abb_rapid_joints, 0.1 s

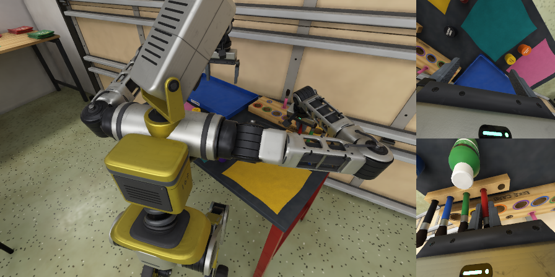R joints 42 81 -41 116 63 -82 62, 431 -420 82, 37 -20 -91, 48 88 0, 14. L joints 107 -3 -79 60 -80 107 -114, 462 -56 255, 0 0 -100, 0 100 0, 110. Torso joints 254. Base. Camera -349 -238 648, 72 22 -66, 27 -96 -3
T_ROB_R: MoveAbsJ [41.9,81.0,-41.2,116.5,62.6,-81.8,61.8], vmax, fine, tool0;
T_ROB_R: g_MoveTo 14.0;
T_ROB_L: MoveAbsJ [106.7,-3.0,-78.7,59.9,-80.3,107.0,-113.9], vmax, fine, tool0;
T_ROB_L: g_MoveTo 110.0;
Set_torso [254.0];
Set_base [0.0,0.0,0.0];

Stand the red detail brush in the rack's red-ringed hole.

T_ROB_R: MoveAbsJ [44.6,80.5,-39.4,116.1,64.7,-85.6,60.2], vmax, fine, tool0;
T_ROB_R: g_MoveTo 9.5;
